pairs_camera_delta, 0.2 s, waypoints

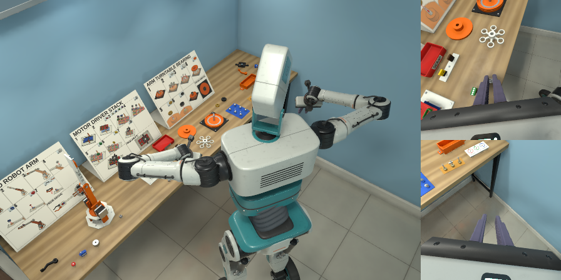R 509 -161 1896, 5 23 97, 100 0 -5, 25. L -88 112 1809, 15 22 96, 97 13 -18, 11. Base. Camera 1403, -4 -69 -72

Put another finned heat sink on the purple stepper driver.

R: rotation rx=+0.2 ry=-0.2 rz=-0.3 | L: position x=+0 y=-5 z=-5 rotation rx=+0.1 ry=+0.4 rz=+0.4 grip=-11 | base forward=+0 left=+0 turn_left=+0.0
